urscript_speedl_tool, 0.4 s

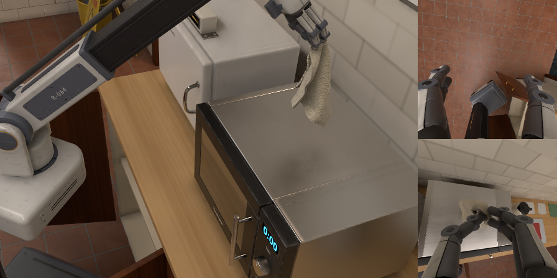R 240 517 906, 63 78 -4, 38 -35 -86, 2, tips 0 -12 146, 12 8 145, -12 7 144. L -1026 757 1608, -9 98 18, 89 0 45, 126, tips 0 74 145, 12 -73 147, -12 -73 146. Camera 1982, 3 66 75, 100 -4 0

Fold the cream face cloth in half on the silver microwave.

speedl(in_tool([0.034, 0.051, 0.070, -0.14, 0.17, -0.23]), a=5) # right
rq_move(255) # right
set_thumb([0.000, 0.000, 0.000]) # right
set_index([0.000, 0.000, 0.000]) # right
set_middle([0.000, 0.000, 0.000]) # right
speedl(in_tool([0.000, 0.000, 0.000, 0.00, 0.00, 0.00]), a=5) # left
rq_move(0) # left
set_thumb([0.000, 0.000, 0.000]) # left
set_index([0.000, 0.000, 0.000]) # left
set_middle([0.000, 0.000, 0.000]) # left
